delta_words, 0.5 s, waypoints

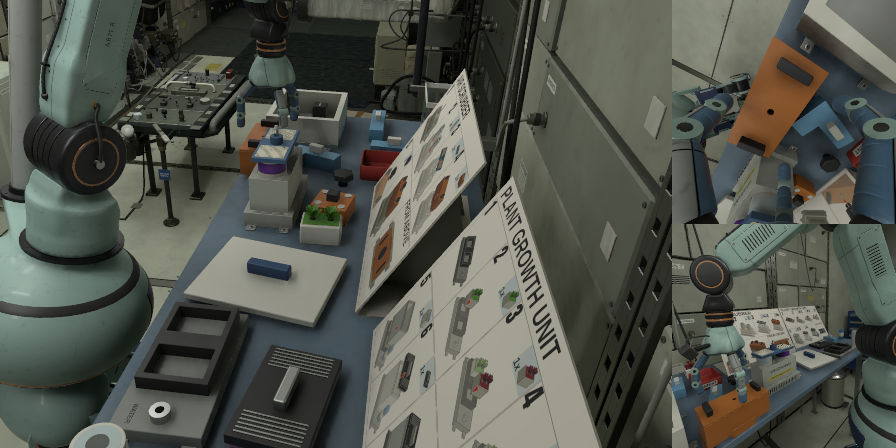R -120 475 1222, 0 100 0, 99 0 -12, 120, tips 0 -70 147, 58 34 147, -58 34 146. Base. Camera 573, 2 51 86, 100 -3 0

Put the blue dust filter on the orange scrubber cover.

R right 1 up 24 near 6 tipaway 0 close 24t500514499i489494500m510494500 B500500500
